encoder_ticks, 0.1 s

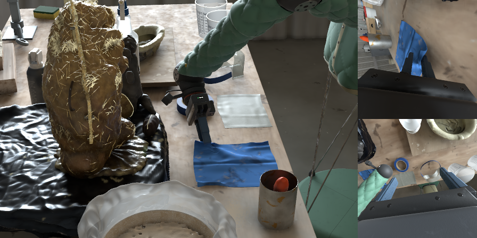R joints 114 20 -87 95 113 -98 77, 703 81 351, 0 0 -100, 0 -100 0, 110. L joints -53 142 26 117 87 -96 76, 637 450 26, -17 79 -59, 12 -58 -81, 22. Torso joints 519. Camera 761 1794 911, -3 -86 -52, -100 5 -1
3341,2276,1053,3127,3332,929,2924,110,1447,3663,2342,3384,3032,953,2910,22,519

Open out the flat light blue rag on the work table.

3342,2276,1054,3128,3332,929,2924,110,1474,3648,2349,3398,3044,968,2888,25,519
